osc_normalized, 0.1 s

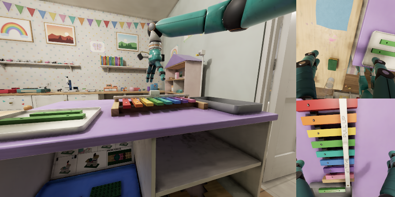R 612 -251 897, 0 0 -100, 99 -13 0, 126, tips 0 -101 127, 12 100 130, -12 101 130. L 560 368 943, 0 0 -100, 0 -100 0, 126, tips 0 75 145, 12 -74 147, -12 -74 147. Camera 171 -35 882, 92 -38 -13, -38 -93 0

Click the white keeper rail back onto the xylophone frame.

[-0.014, -0.005, 0.030, 0.000, 0.000, 0.000, -1.00, 0.000, 0.000, 0.000, 0.000, 0.000, 0.000, 0.000, 0.000, 0.000, 0.000, 0.000, 0.000, 0.000, 0.000, 0.000, -1.00, 0.000, 0.000, 0.000, 0.000, 0.000, 0.000, 0.000, 0.000, 0.000]
